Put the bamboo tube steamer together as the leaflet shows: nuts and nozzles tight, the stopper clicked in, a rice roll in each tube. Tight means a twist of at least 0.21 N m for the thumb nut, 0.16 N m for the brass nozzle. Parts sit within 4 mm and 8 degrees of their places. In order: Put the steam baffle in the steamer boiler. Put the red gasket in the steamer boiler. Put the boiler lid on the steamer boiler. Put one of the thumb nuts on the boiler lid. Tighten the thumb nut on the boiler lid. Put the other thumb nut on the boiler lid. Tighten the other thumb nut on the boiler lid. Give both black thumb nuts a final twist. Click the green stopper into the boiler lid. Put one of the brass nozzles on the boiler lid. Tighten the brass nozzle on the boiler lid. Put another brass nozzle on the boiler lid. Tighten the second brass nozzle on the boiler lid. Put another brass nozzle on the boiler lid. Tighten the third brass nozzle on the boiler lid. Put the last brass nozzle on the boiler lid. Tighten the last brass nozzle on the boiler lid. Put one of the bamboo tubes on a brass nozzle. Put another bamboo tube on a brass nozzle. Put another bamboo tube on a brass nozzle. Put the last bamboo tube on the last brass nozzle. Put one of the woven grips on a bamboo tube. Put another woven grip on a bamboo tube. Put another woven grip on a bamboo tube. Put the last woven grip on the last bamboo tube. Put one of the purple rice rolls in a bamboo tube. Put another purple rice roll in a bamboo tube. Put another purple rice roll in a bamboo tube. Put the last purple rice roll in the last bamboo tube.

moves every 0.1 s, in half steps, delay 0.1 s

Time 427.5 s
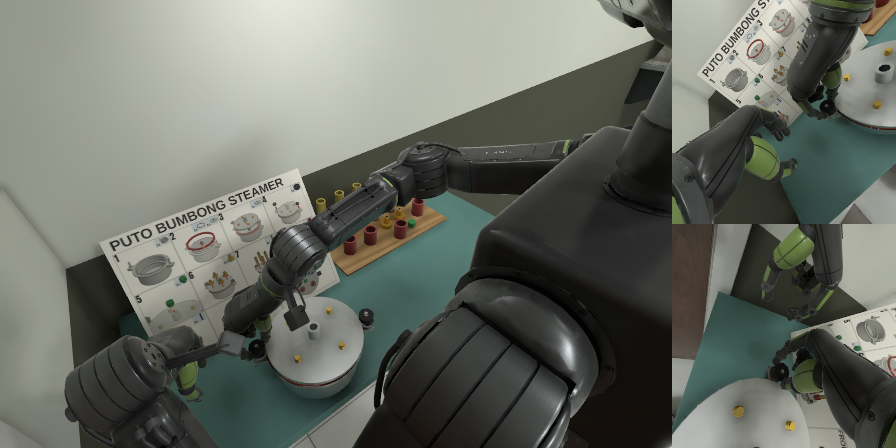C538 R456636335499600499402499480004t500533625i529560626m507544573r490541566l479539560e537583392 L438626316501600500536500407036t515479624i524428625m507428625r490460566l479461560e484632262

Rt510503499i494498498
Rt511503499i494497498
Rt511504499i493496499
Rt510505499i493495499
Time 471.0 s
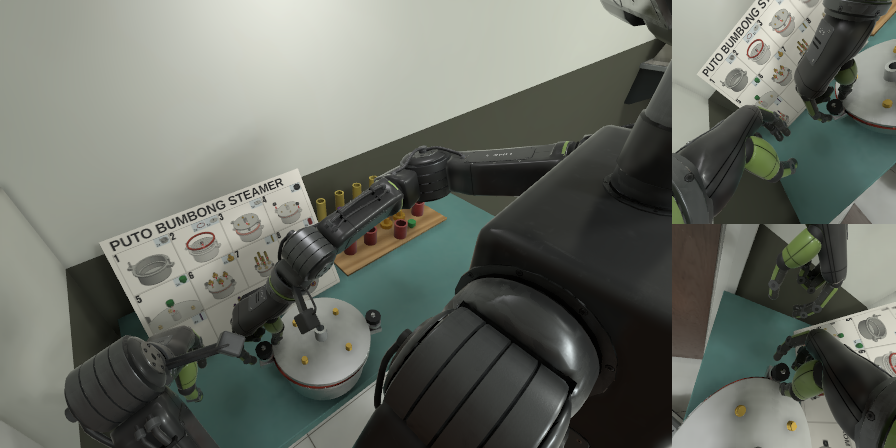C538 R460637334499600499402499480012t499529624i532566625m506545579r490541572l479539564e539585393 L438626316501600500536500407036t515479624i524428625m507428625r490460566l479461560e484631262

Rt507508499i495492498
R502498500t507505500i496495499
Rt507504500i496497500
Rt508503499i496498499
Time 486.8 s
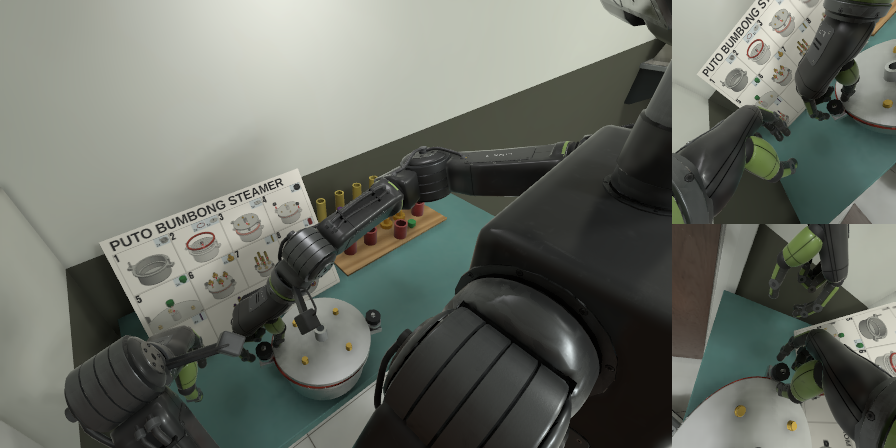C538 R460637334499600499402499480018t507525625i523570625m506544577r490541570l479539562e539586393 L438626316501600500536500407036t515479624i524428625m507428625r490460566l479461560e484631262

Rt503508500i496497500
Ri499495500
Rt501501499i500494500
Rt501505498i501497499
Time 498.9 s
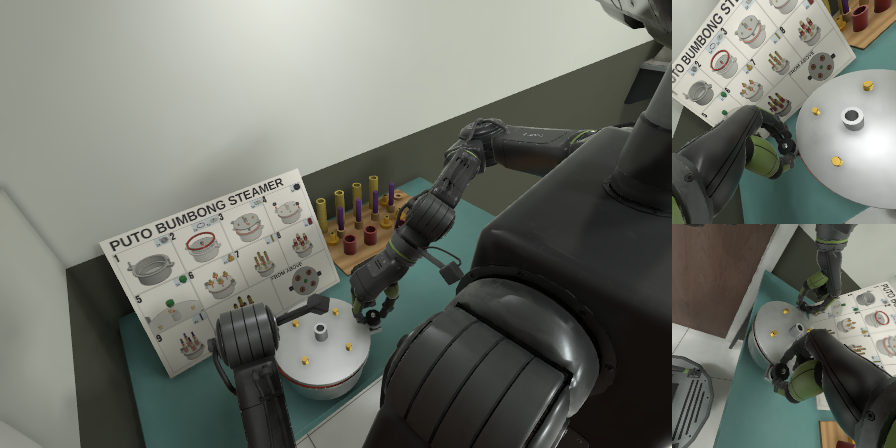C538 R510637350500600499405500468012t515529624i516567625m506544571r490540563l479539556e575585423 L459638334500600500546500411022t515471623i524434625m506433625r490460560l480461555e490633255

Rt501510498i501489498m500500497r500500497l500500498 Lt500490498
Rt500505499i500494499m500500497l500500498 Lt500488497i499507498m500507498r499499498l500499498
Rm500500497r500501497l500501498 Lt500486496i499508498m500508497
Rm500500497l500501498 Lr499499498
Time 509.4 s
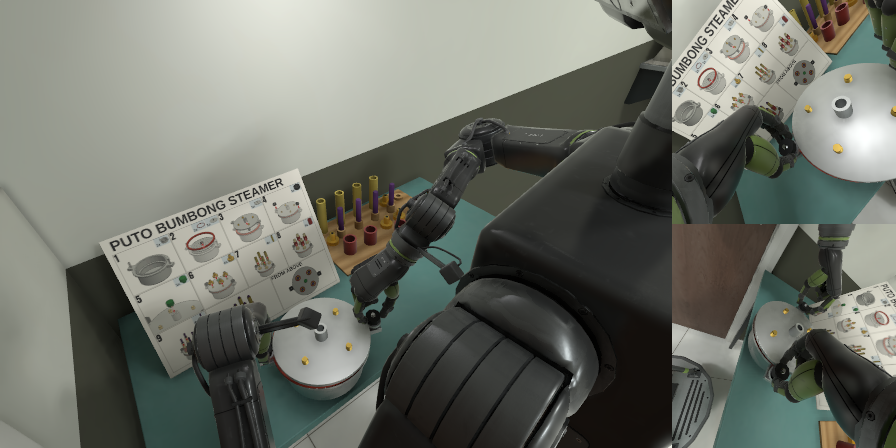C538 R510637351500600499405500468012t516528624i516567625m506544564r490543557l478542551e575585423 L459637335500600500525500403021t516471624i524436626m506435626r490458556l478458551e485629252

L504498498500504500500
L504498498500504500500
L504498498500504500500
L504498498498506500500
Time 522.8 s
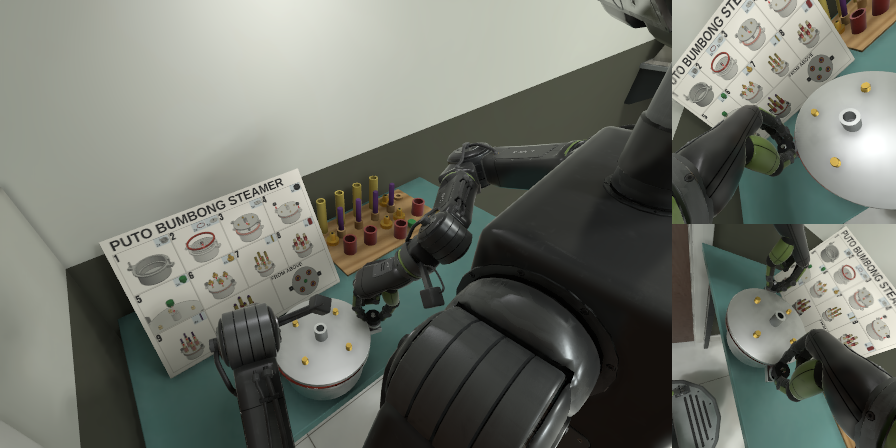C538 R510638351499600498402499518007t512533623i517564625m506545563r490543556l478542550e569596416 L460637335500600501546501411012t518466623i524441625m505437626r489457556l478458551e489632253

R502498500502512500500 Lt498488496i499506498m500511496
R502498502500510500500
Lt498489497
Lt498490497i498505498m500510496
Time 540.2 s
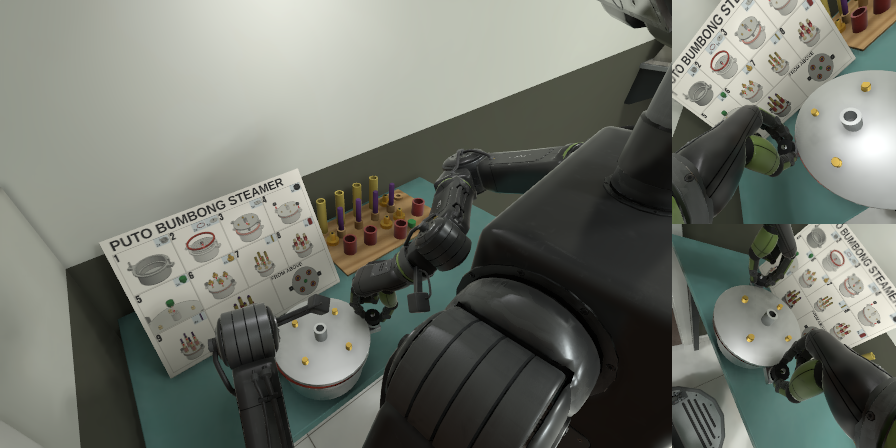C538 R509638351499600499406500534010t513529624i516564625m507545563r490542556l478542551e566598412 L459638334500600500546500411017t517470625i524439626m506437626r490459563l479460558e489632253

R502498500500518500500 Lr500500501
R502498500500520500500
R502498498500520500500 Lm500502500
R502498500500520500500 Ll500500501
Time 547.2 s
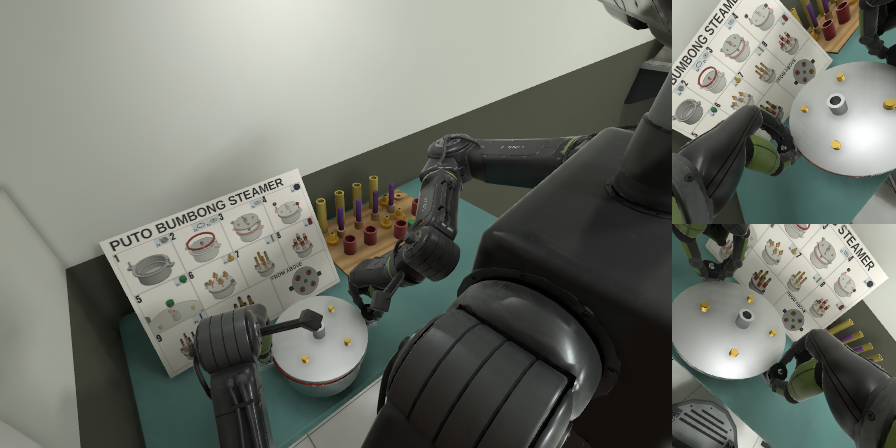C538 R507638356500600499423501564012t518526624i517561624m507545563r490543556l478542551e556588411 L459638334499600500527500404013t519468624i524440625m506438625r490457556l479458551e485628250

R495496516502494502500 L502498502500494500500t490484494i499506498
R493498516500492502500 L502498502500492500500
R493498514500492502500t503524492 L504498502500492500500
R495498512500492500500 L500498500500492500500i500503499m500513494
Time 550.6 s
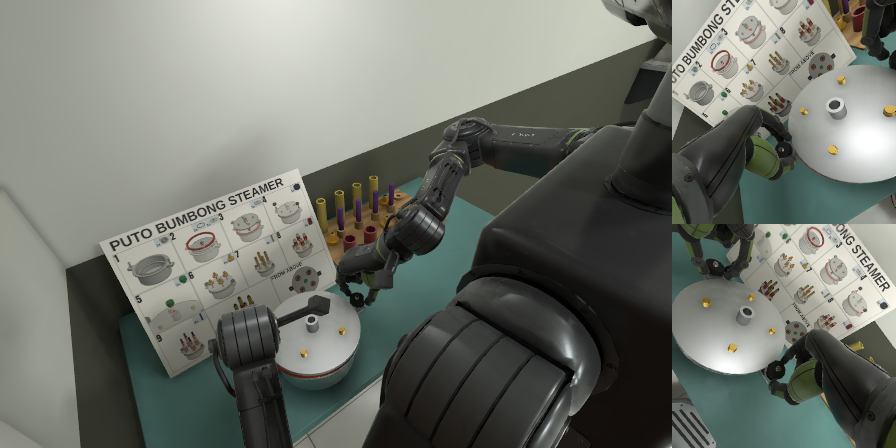C538 R503638364500600499411500546023t518521624i515572625m507546565r490541557l478541552e565583418 L459638334500600500546501411030t515476624i523434624m507428625r490458557l478459552e488631252

Ri500501500m499498507r500500503l501498505 Li500495501r500503504
Rr500500502l500500503 Lt500499500r500502503l500501504
Rt499501500m500500502r500500502l500500503 Lr500501503l500501502
Rr500500502 Ll500500502
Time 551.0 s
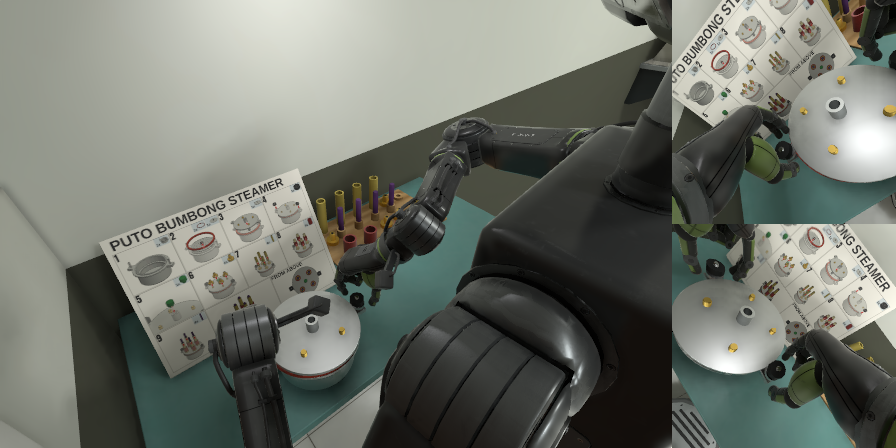C538 R503638364500600499411500546030t516516624i515577625m506543573r490540562l479539558e565583418 L459638334500600501546501411047t515484625i524422625m507422625r490461563l479461557e489631252

Rr500500502
Rr500500502l500500501 Lr500499501
Lr500499501
R502494500 L504496500r500499501
R502486502 L504492500r500500501
R502476504502500500500 L504486500
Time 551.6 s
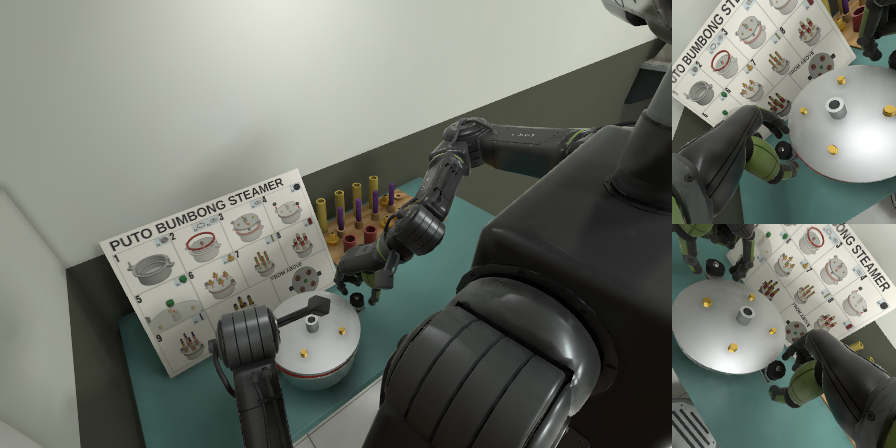C538 R503638364500600499411500546029t515516624i515577625m506543574r490540566l479539560e565583419 L459638334500600501546501411046t515484624i523422625m507422625r490460565l479461559e489631252

R502466502 L502482500
R504458502t500502500i500498500 L502480500i500501500m500501500
R508454508t500507499i500494499m500500499r500500499l500500498 L504478500
R515458523t500502500i500499500m500500501r500500501l501500500 L504476500
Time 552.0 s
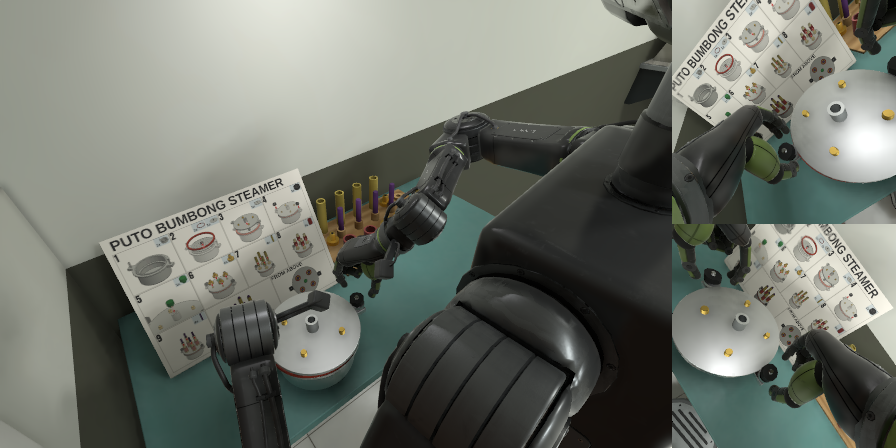C538 R503631364500600500411500546029t515517624i515577625m506543574r490540566l479539560e565579419 L459635334500600501546501411046t515484624i523423625m507422625r490460566l479461559e487630253

R528470547500498500500t500499500e554472532 L502476498
R541482566m500500501r500500501l500500501 L500478496t500499500
R546494576500496500500 L498478496
R546500578t500500501i500499500 L496480492m500501500
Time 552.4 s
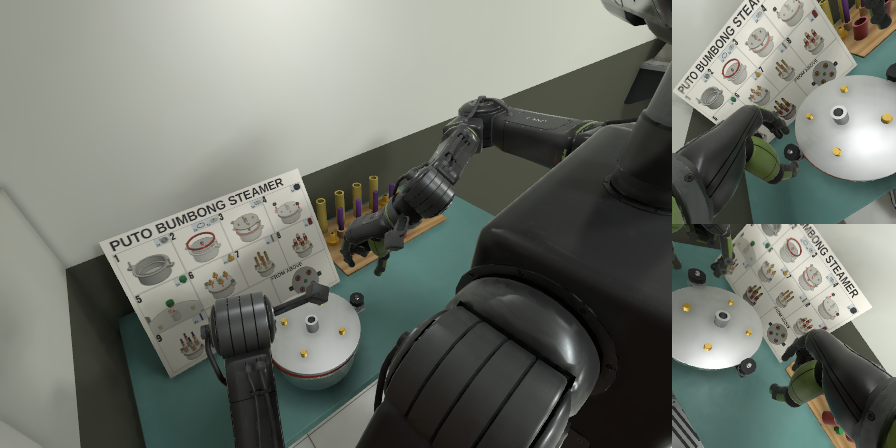C538 R508625374500600500411500545026t515518624i515576625m506543575r490540566l479539560e575574425 L459630334500600501546501411045t515483624i523423625m507423625r490460566l479461559e484629255

R546502578500496500500t500501500e607484523 L491482488
R544502576t500503500i500498500 L487484487i500501500
R544498578500496500500t500501500i500499500 L483488485500502500500
R544498578 L483492485500504500500t500499500
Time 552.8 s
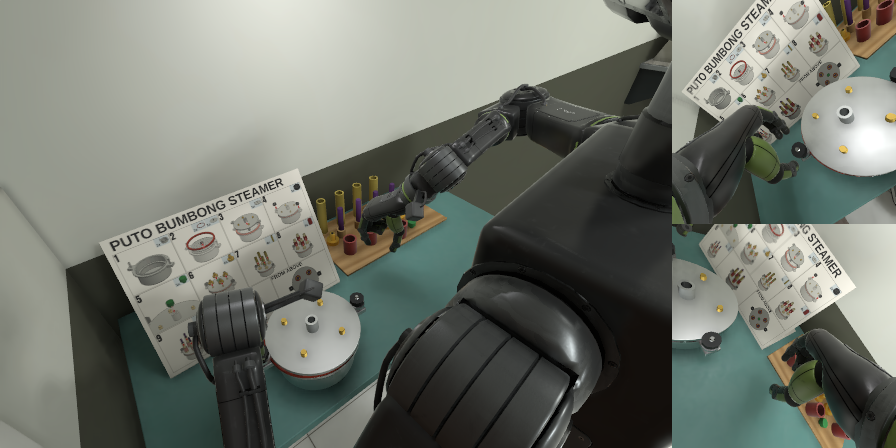C538 R517625391500600500410500543025t515519624i515575625m506543574r490540566l479539560e598571430 L457627332500600501546501411044t515483624i523423625m507424625r490460566l479461559e481627254

R546496580500498502500 L483494485498504500500
R546500580500496502500 L483496483498504500500
R546502580500496500500 L483496483500504500500
R546502578t500503499i500499500 L483498483m500501500
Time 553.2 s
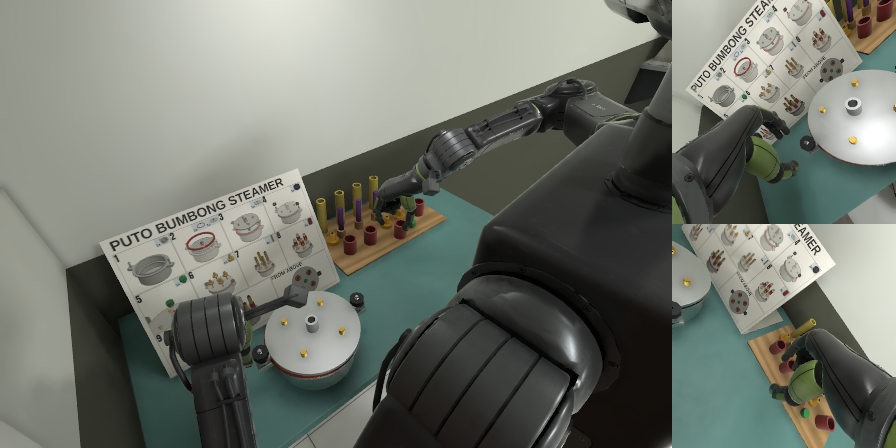C538 R527625408499600500409499540025t515519625i515574625m506543574r490540566l479539560e620569429 L453626329500600500544500410043t515482624i523424625m507424625r490460566l479461559e480625252

R546502578500498500500t500507499i500494500m500500498r500500498l500500498e565484479 L481498481500502502500e502500492
R546504578500496500500t500502500i500499500m500501500r500500499l501500500 L483498481500504500500
R546504578502496500500t500499500r499500500 L483498483500504500500
R542508574m500500501r500500501l500500501 L481498483t500498500i500501500m500501500
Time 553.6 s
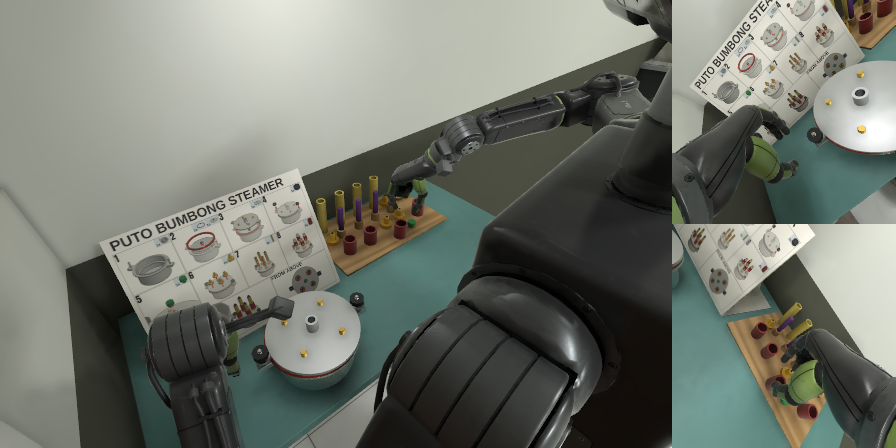C538 R536626425500600499408500538019t515524624i515571625m506543573r490540565l479539559e634566424 L449626325500600500541500409043t515482624i523424625m507425625r490460566l479461559e480625250

R533516567500498500500 L483498481500502500500t500493499i500503499m500503499r500499498l500500498
R527526559t501501500i500499500 L483498479500504500500t500499500i500501500m499500500r500499500l500501500
R520534549t500506499i500494499m500500498r500500499l500500499 L481498481t500501500m500499500r500500501l500500501
R514538537t500501500i500499500m500501500r499500500l501500500 L481498481500502500500
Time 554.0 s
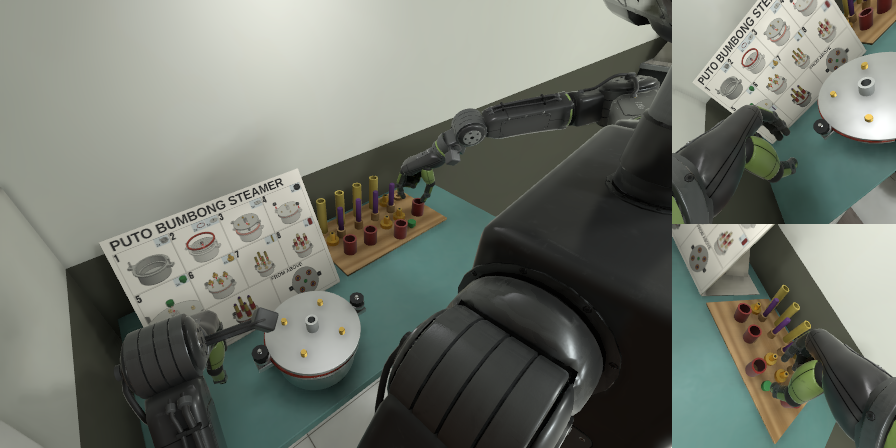C538 R544630440500600500407500537022t515521624i515573625m506543574r490540566l479539560e640566421 L445625321500600500539500408037t515478624i523426625m506427625r490459565l478461558e480624247

R507540522t500499500m500500501 L483498481500504500500
R505538512t500497501m500500501r500500501 L485498483
R502532504 L485498483500502500500
R502526500 L487498485
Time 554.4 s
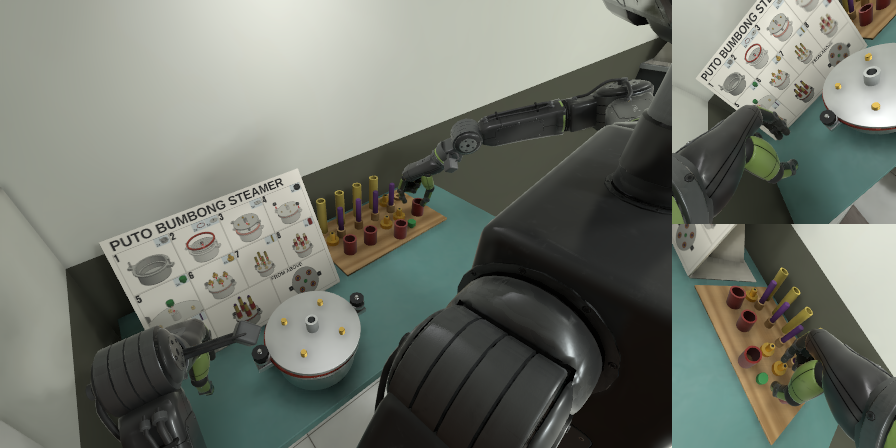C538 R546639446500600499407500537021t515522624i516572625m506544574r490540566l479539560e639569422 L441625318500600500537500407041t515481624i523425625m506425625r490460566l478461560e480623245

R502520498 L489498488500502500500
R500514498 L494498492
R500506498
hold
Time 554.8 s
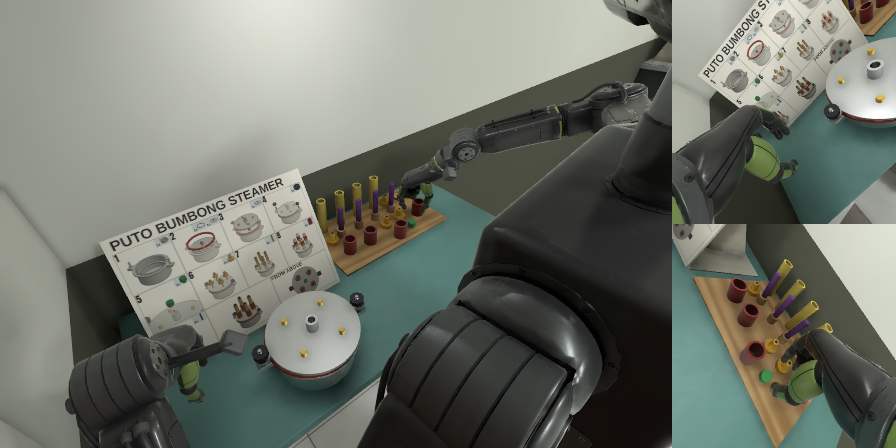C538 R546644446500600500407500537022t515521625i516572625m506544574r490540566l479539560e638570422 L439625316500600500536500407041t515481624i523425625m506425625r490460566l478461560e480622244

L500498498
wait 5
L500500496
hold
hold
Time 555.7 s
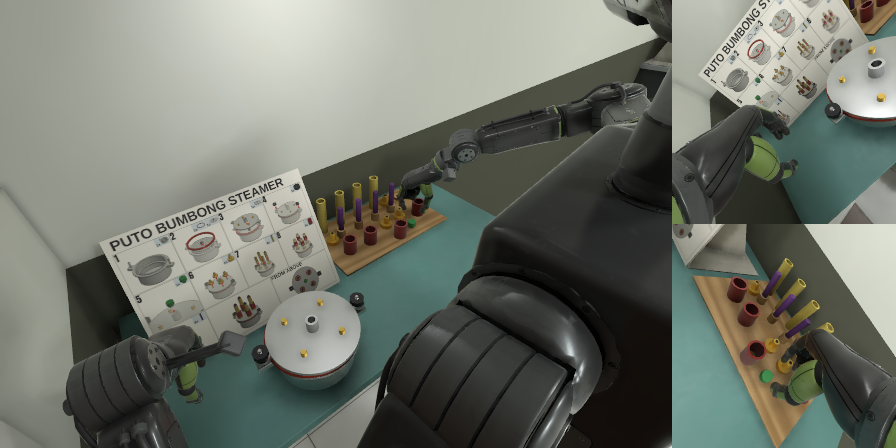C538 R546644447500600500407500537022t515521625i516572625m506544574r490540566l479539560e638570422 L438625315500600500536500407041t515481624i523425625m506425625r490460566l478461560e480622244

hold
Le503508512
Le508526538
Re498494502 Le513538559
Le515538569
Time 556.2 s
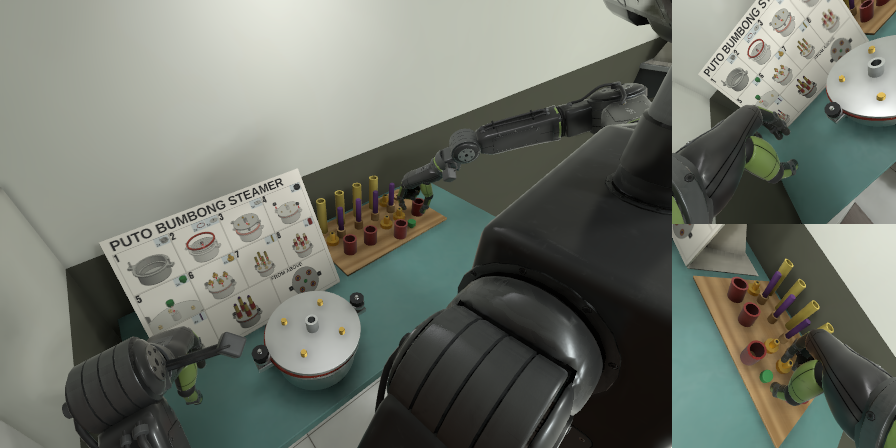C538 R546644446500600500407500537022t515521625i516572625m506544574r490540566l479539560e638570422 L438625315500600500536500407041t515481624i523425625m506425625r490460566l478461560e481624247

Le515534573
Le513528573
Le509518556
hold
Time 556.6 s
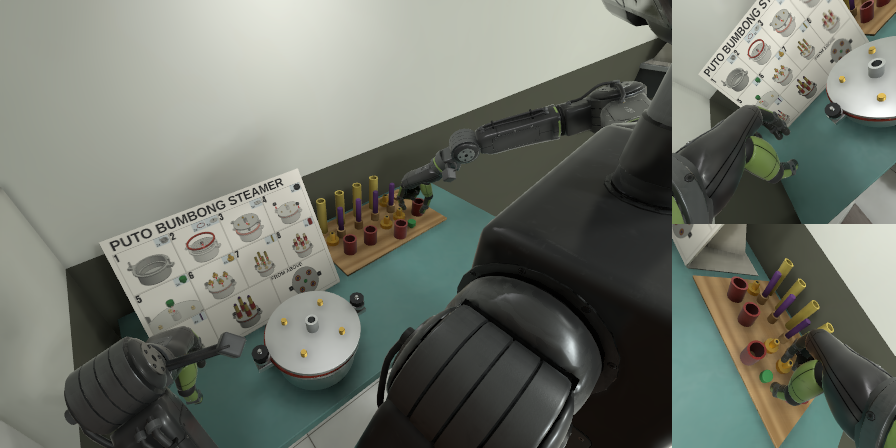C538 R546644446500600500407500537022t515521625i516572625m506544574r490540566l479539560e638570422 L438626315500600500536500407041t515481624i523425625m506425625r490460566l478461560e485632262

hold
hold
R500502498
R502508498
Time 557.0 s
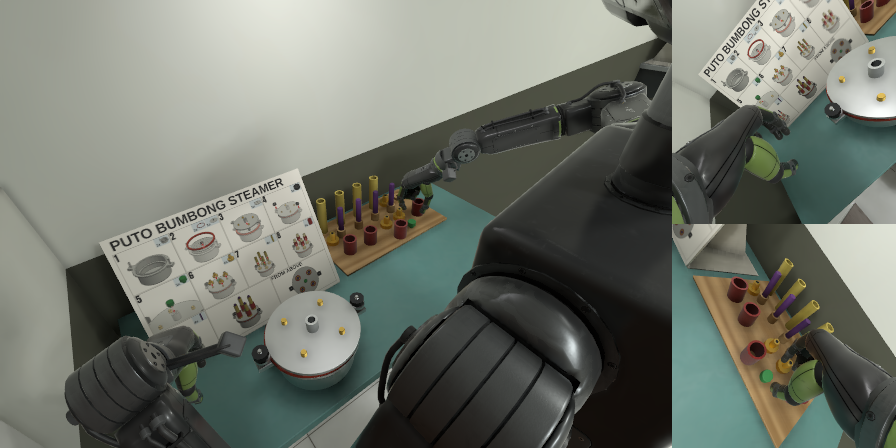C538 R546644446500600500407500537022t515521625i516572625m506544574r490540566l479539560e638570422 L438625315500600500536500407041t515481624i523425625m506425625r490460566l478461560e485633266

R502514496
R502516494
R502518494
R502520496
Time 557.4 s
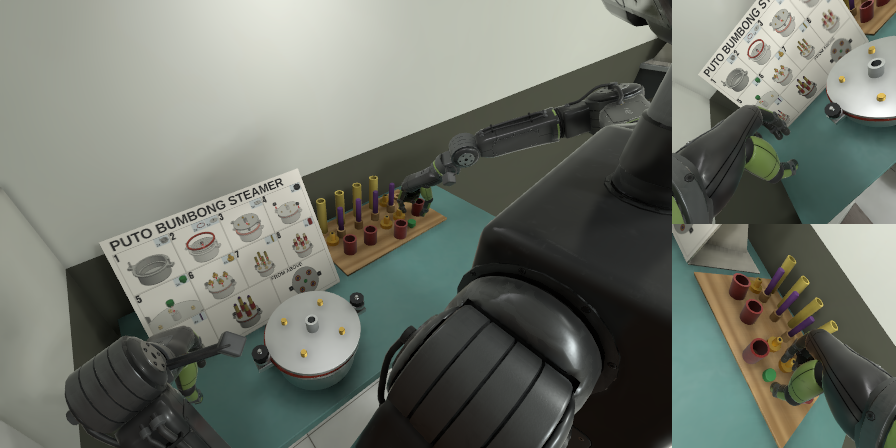C538 R546647446500600500407500537022t515521625i516572625m506544574r490540566l479539560e638571422 L438625315500600500536500407041t515481624i523425625m506425625r490460566l478461560e485633265

R502524498
R500524498
R500520498
R500516498
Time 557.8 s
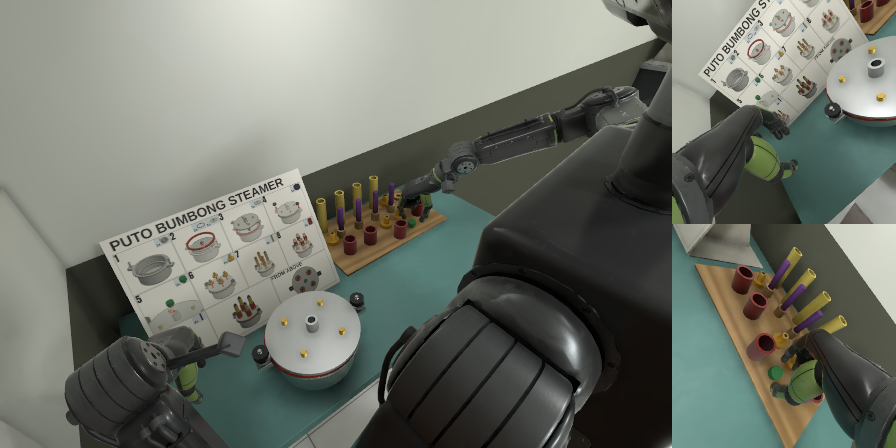C538 R546652446500600500407500537022t515521625i516572625m506544574r490540566l479539560e636572423 L438625315500600500536500407041t515481624i523425625m506425625r490460566l478461560e485633265

R502512500
R502510500
hold
hold
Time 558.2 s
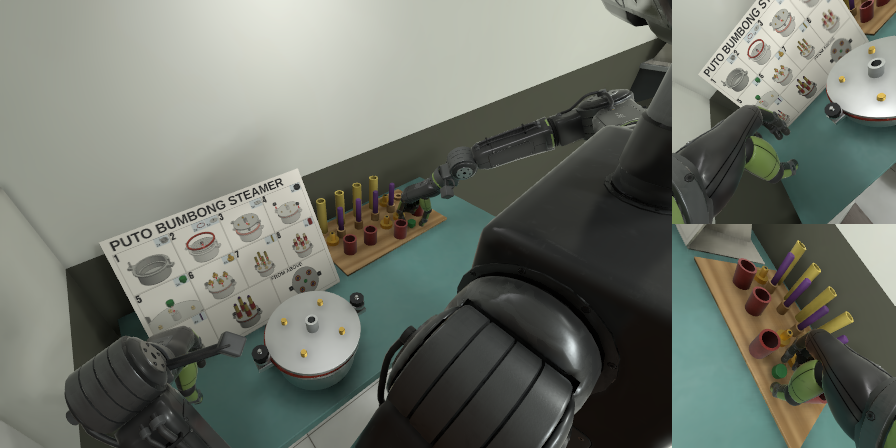C538 R546656446500600500407500537022t515521625i516572625m506544574r490540566l479539560e635574423 L438625315500600500536500407041t515481624i523425625m506425625r490460566l478461560e485633265

hold
hold
hold
R498496498
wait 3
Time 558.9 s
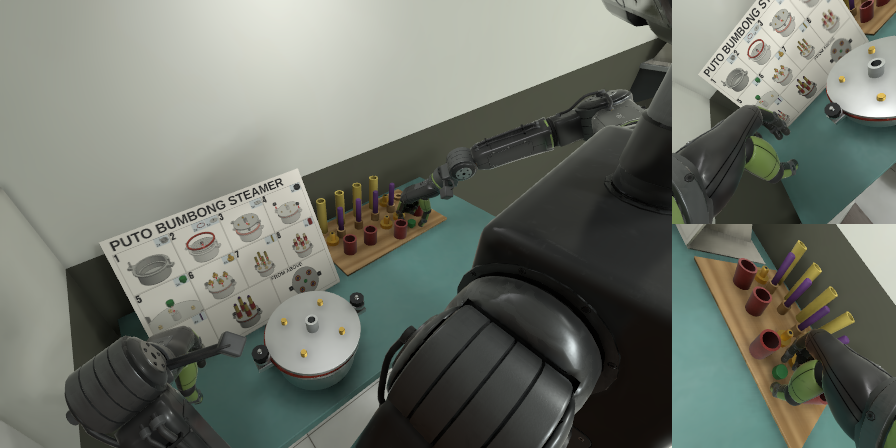C538 R546656446500600500407500537022t515521625i516572625m506544574r490540566l479539560e635574423 L438625315500600500536500407041t515481624i523425625m506425625r490460566l478461560e485633265

Rt500503500i499499500
Rt500508499i500495499m500500498r500501498l500500498
Rt500503500i500499500m500500501r500500499l499500500
Rt500506499i500495499m500500499r500500499l500500499
Rt501500500i500501500m500500501r500500501l500500501
Rt500505499i500496499m500500499r500500499l501500499
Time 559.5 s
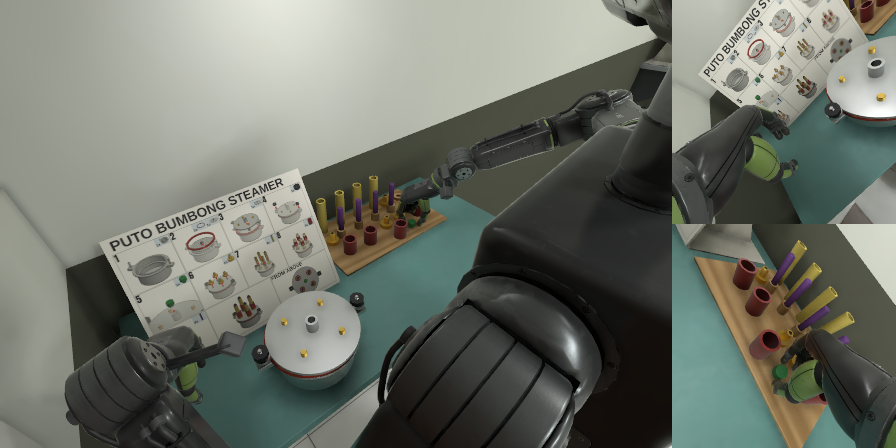C538 R546656446500600500407500537015t515527624i515570625m506543574r490540565l478539559e635574423 L438625315500600500536500407041t515481624i523425625m506425625r490460566l478461560e485633265

Rt500502501i500493501m500500501r500500501l500500501
hold
Rt500499501i500501501
R502498498t500504499i500501499
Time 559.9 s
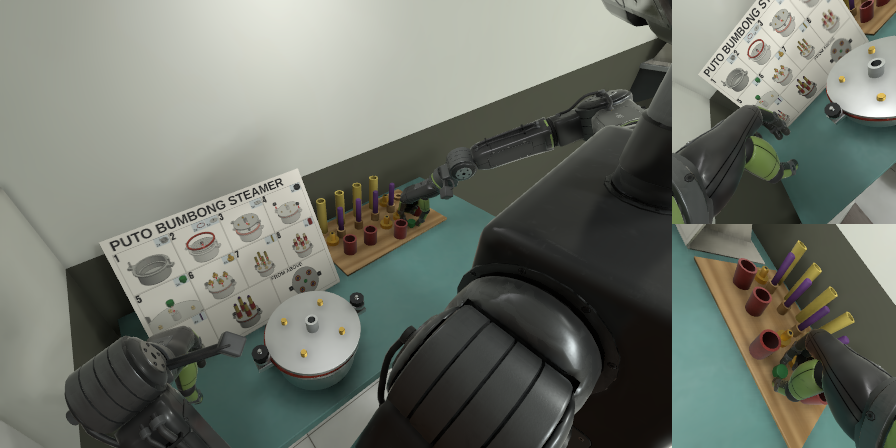C538 R546656446500600500407500537010t515529625i515565626m506543574r490540566l479539559e635574423 L438625315500600500536500407041t515481624i523425625m506425625r490460566l478461560e485633265

Rt501509497i501497498m500500497r500500497l501500498
Ri501494498
Ri501492498m500500497r500500497l501501497
Rt500506499i501491498m500500497r500500497l501500497
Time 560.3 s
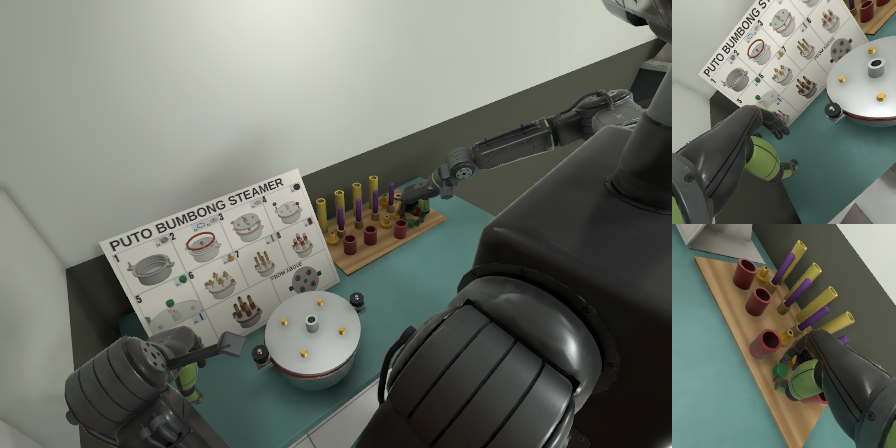C538 R546656446500600500407500537008t515532624i516566625m506543572r490540564l479539558e635574423 L438625315500600500536500407041t515481624i523425625m506425625r490460566l478461560e485633265

Rm500500497r500500497
Rm500500497r500500497l500500498
Ri500494499m500500497r500500497l500500498
R500492498
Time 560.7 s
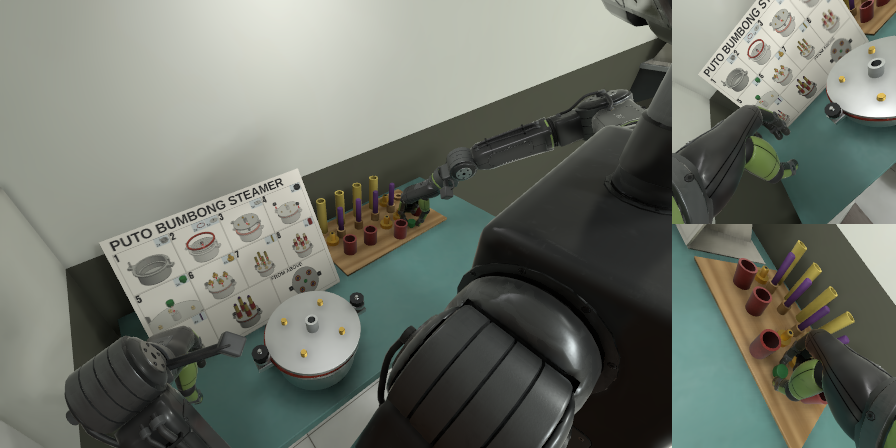C538 R546656446500600500407500537009t515530624i516565625m506543568r490540561l479539555e635574423 L438625315500600500536500407041t515481624i523425625m506425625r490460566l478461560e485633265

R502482496t501508498m500500497r500501497l500501498
R502470496t501508498i501492498m500500497l500501498
R500460498
R500452496
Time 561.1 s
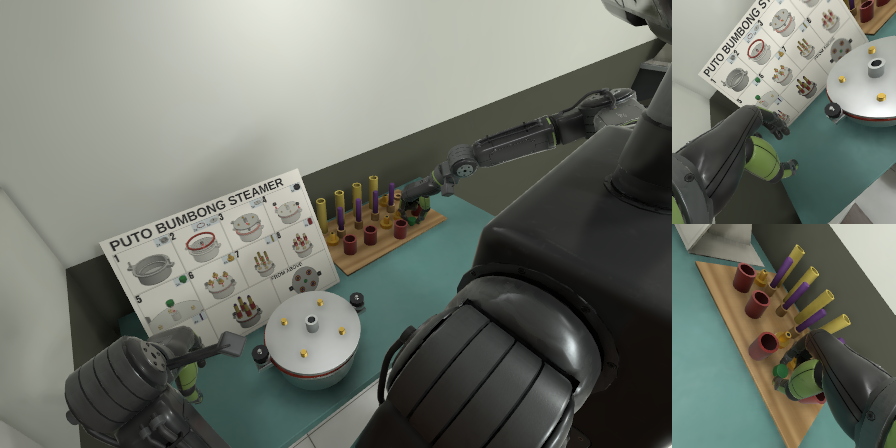C538 R546653445500600500407500537008t515531624i515565625m507544565r490541558l479540553e636573423 L438625315500600500536500407041t515481624i523425625m506425625r490460566l478461560e485633265

R498446494m500501499r499501499l500501499
R493444482
R485442471500498500500
R472442451m500501499r500502499l500501499e490484506
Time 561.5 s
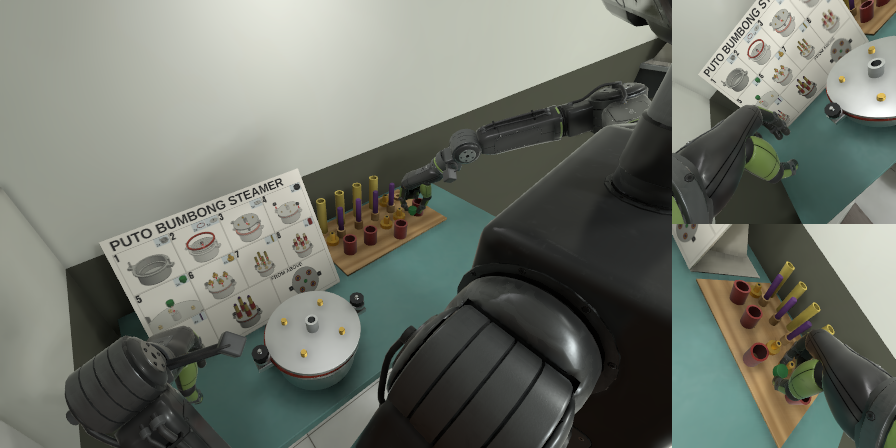C538 R545642444499600500407500537009t515531624i515565625m507544563r490541557l478541551e639570422 L438625315500600500536500407041t515481624i523425625m506425625r490460566l478461560e485633265

R461446434500496500500
R456450422500494500500
R456454420
R456460416498496500500
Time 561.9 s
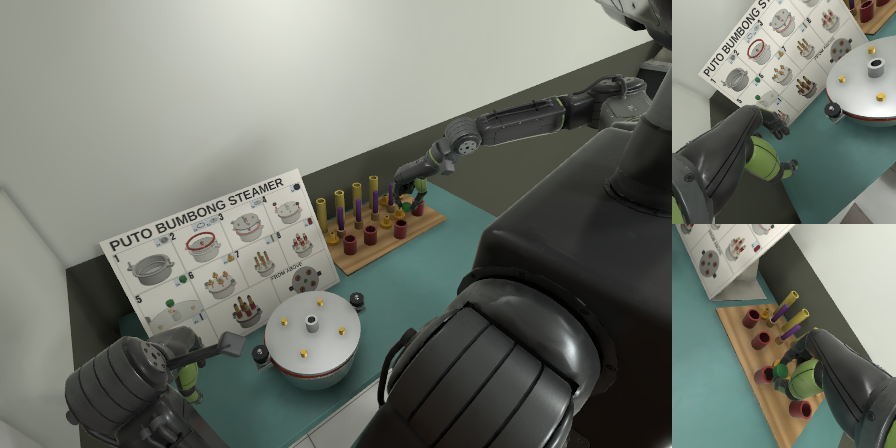C538 R537631431499600500406499534009t515531624i515565625m507545562r490543556l478542550e636567424 L438625315500600500536500407041t515481624i523425625m506425625r490460566l478461560e485633266

R454466414498496500500
R450474414500496500500
R450480412500496500500e417496520
R448488410
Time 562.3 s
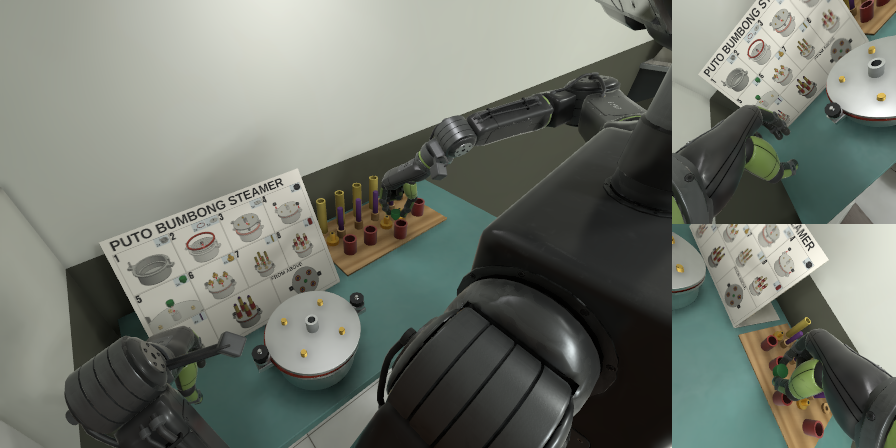C538 R527624413499600500405499532009t515531624i515565625m507545562r490543556l478542550e624567428 L438625315500600500536500407041t515481624i523425625m506425625r490460566l478461560e485633266

R446492410500496500500
R448494412
R448490414
R450490414500498500500e391500491
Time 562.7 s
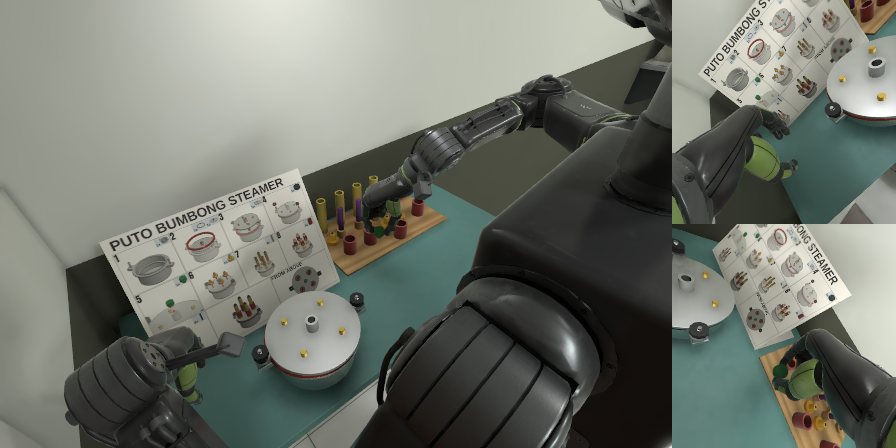C538 R515622394500600499404500529009t515531624i515565625m507545562r490543556l478542550e603568431 L438626315500600500536500407041t515481624i523425625m506425625r490460566l478461560e485633265

R450490414500496500500
R450492414500496502500
R450492412
R448494412500498500500e396498459
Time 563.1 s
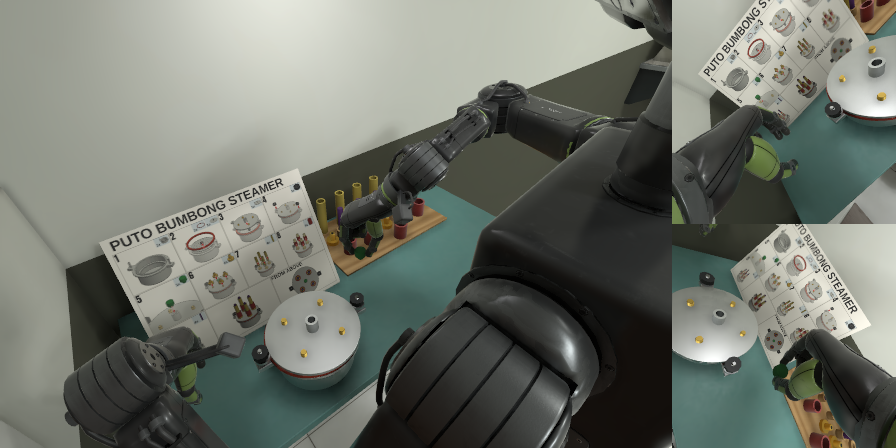C538 R504620376499600499404500527009t515531624i515565625m507545562r490543556l478542550e579569427 L438626315500600500536500407041t515481624i523425625m506425625r490460566l478461560e485633265

R448494414500496500500
R452498424
R461506442
R470508459
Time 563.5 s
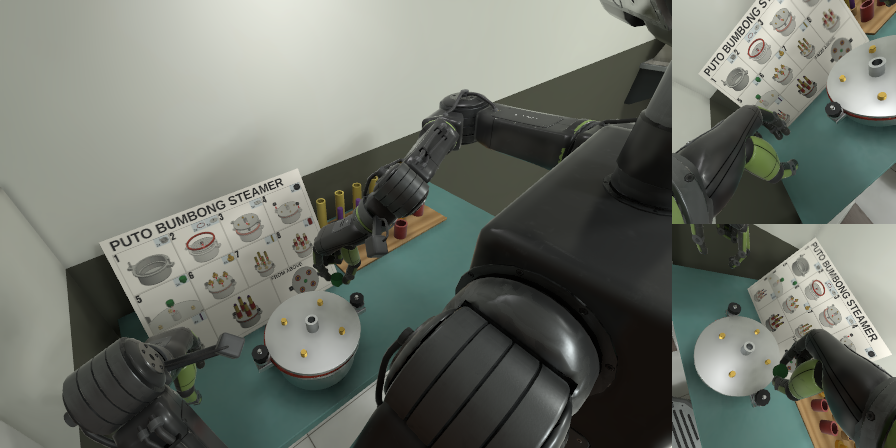C538 R492620358500600500403500525009t515531624i515565625m507545562r490543556l478542550e558569417 L438626315500600500536500407041t515481624i523425625m506425625r490460566l478461560e485633265

R477510471
R479512479
R479516481
R481516483e481504483
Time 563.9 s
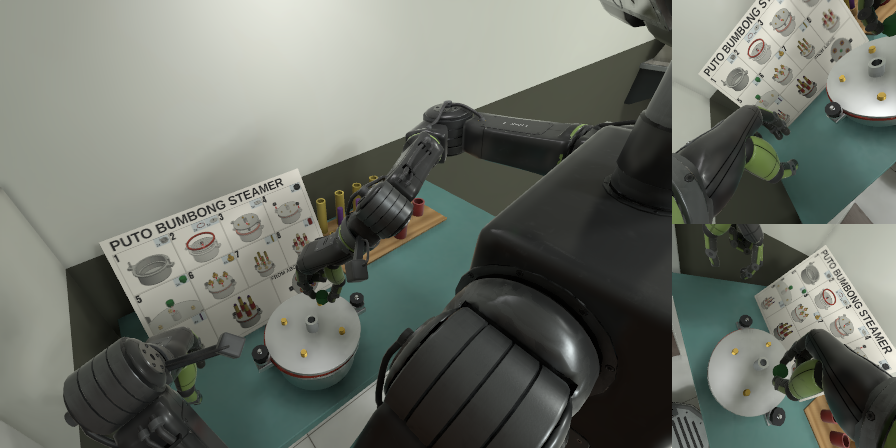C538 R486622351500600500403500525009t515531624i515565625m507545562r490543556l478542550e550571411 L438626315500600500536500407041t515481624i523425625m506425625r490460566l478461560e485633265

R483516483
R485512487
R490508490
R496504494
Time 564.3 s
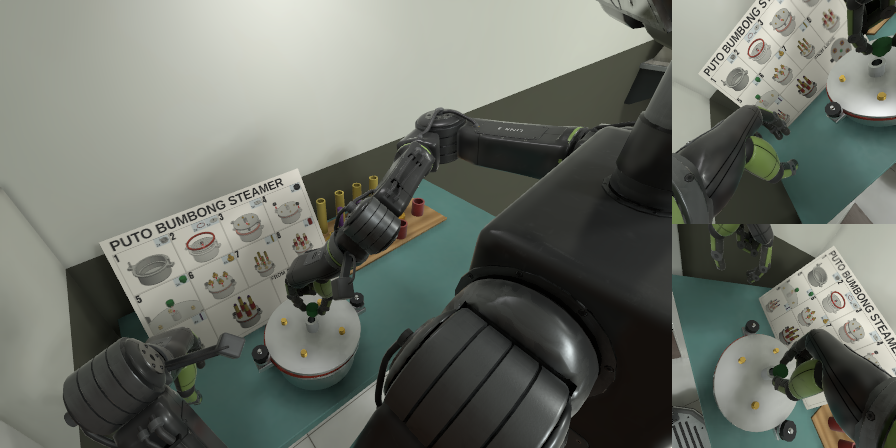C538 R481626347500600499403500525009t515531624i515565625m507545562r490543556l478542550e547573407 L438626315500600500536500407041t515481624i523425625m506425625r490460566l478461560e485633265

hold
hold
Rt499508498i501492498
hold
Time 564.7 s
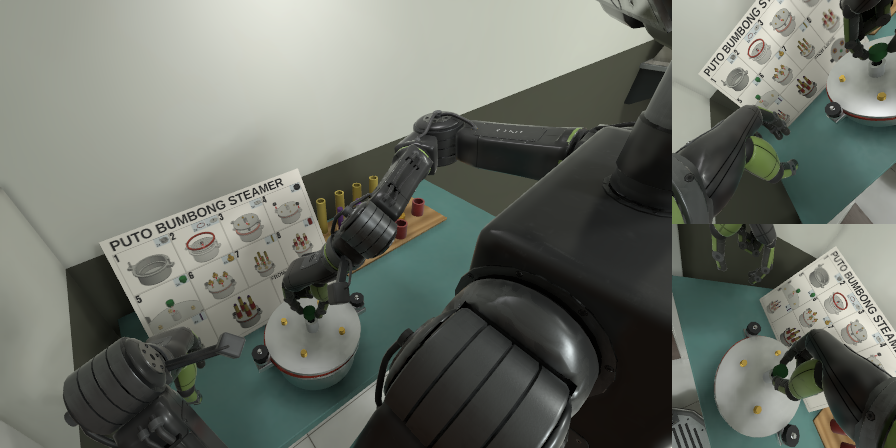C538 R480627346499600499403500525009t515531624i515565625m507545562r490543556l478542550e546573406 L438626315500600500536500407041t515481624i523425625m506425625r490460566l478461560e485633265

hold
hold
hold
R504498502
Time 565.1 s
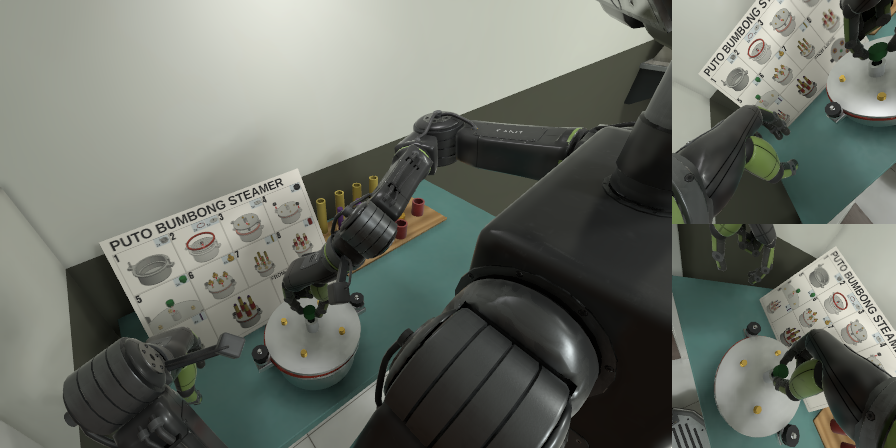C538 R480627346499600499403500525009t514531624i515565625m507545562r490543556l478542550e546574406 L438626315500600500536500407041t515481624i523425625m506425625r490460566l478461560e485633265

Rt502508498
hold
R504498500
hold
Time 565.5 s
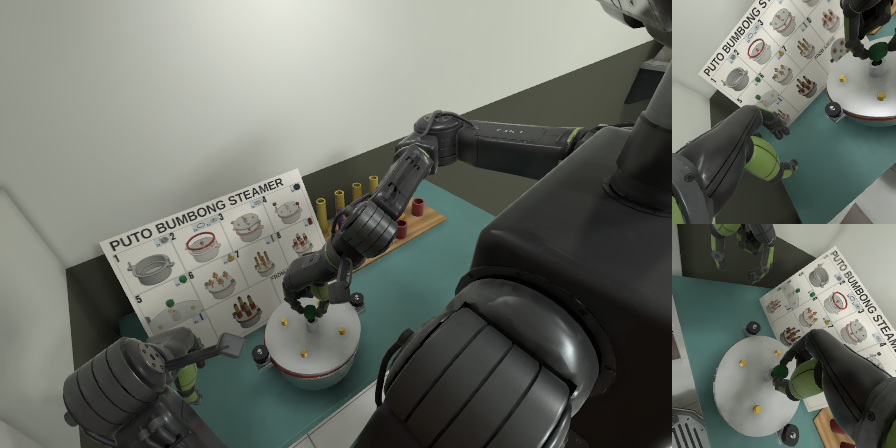C538 R481627347499600499403500525009t515531624i515565625m507545562r490543556l478542550e546574406 L438626315500600500536500407041t515481624i523425625m506425625r490460566l478461560e485633265

hold
R502500500
R502502502
R502504502
R504504502
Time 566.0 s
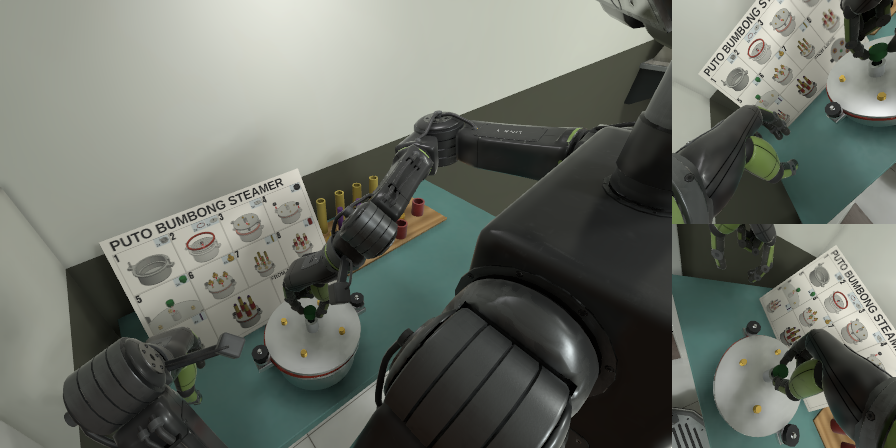C538 R481627347499600499403500525009t515531624i515565625m507545562r490543556l478542550e546574406 L438626315500600500536500407041t515481624i523425625m506425625r490460566l478461560e485633265

R504502502
R502502502
R502502500
R502504500
